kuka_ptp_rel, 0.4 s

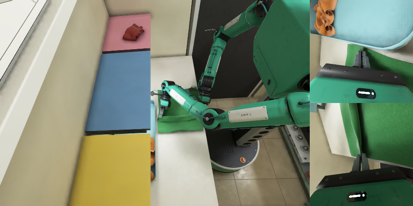R joints 13 37 -69 111 30 -35 70, 351 -1 47, 23 68 -69, 1 -71 -70, 5. L joints 44 -10 -76 47 5 -100 54, 612 5 45, 30 64 -71, 1 -74 -67, 4. Torso joints 826. Base. Camera 580 471 1027, 6 -50 -86, -100 2 -8

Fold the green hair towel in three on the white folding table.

R: PTP_REL {A1 0.01, A2 0.69, A3 -0.11, A4 -0.10, A5 0.65, A6 0.47, A7 -0.32}
R: GRIP(6.9)
L: PTP_REL {A1 0.09, A2 -1.55, A3 0.01, A4 -2.31, A5 -0.19, A6 0.79, A7 0.14}
L: GRIP(6.1)
